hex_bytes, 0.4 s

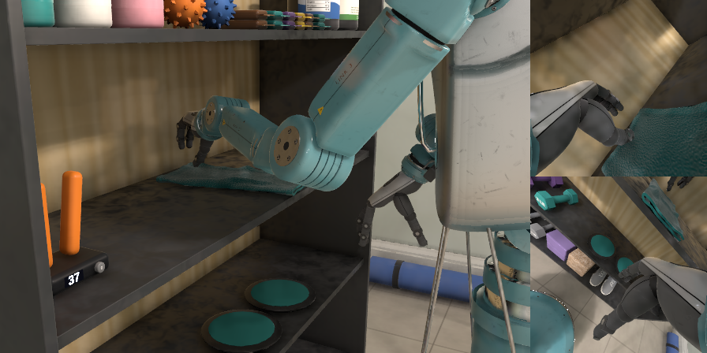R 249 393 1011, 15 99 -8, -87 17 46, 96, tips 15 -12 123, 21 106 124, 4 106 125. L -159 251 1168, -29 83 47, 44 55 -71, 41, tips 15 -19 124, 21 -75 125, 4 -75 125. Camera 1001, 0 25 97, 100 0 0

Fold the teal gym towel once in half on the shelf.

80080080080080080000080080080080080080080080080097CA2D60C66378F6C293E800800800800800800800800800
